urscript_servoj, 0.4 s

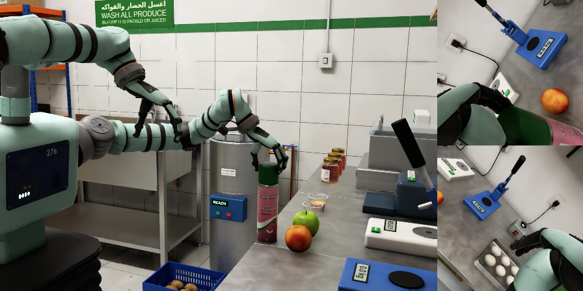R joints 136 44 -80 105 -117 106 -123, 405 25 340, 0 0 -100, 100 0 0, 81, tips 13 -10 103, 18 89 104, 3 89 105. L joints 57 71 -22 104 95 -111 66, 544 357 208, 2 16 -99, -100 1 -2, 49, tips 13 -10 105, 19 -70 105, 3 -71 105. Torso joints 256. Camera 862 -723 486, -39 90 -19, 92 39 0
servoj([2.3730, 0.7701, -1.3999, 1.8257, -2.0470, 1.8512, -2.1543]) # right
rq_move(0) # right
set_thumb([0.013, -0.010, 0.103]) # right
set_index([0.018, 0.089, 0.104]) # right
set_middle([0.003, 0.089, 0.105]) # right
servoj([1.0011, 1.2414, -0.3840, 1.8130, 1.6568, -1.9295, 1.1568]) # left
rq_move(101) # left
set_thumb([0.013, -0.010, 0.105]) # left
set_index([0.019, -0.070, 0.105]) # left
set_middle([0.003, -0.071, 0.105]) # left
set_torso([0.256])

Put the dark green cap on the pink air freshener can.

servoj([0.9901, 1.2370, -0.3839, 1.8144, 1.6425, -1.9189, 1.1529]) # left
rq_move(148) # left
set_thumb([0.015, -0.043, 0.096]) # left
set_index([0.018, -0.052, 0.103]) # left
set_middle([0.003, -0.056, 0.102]) # left
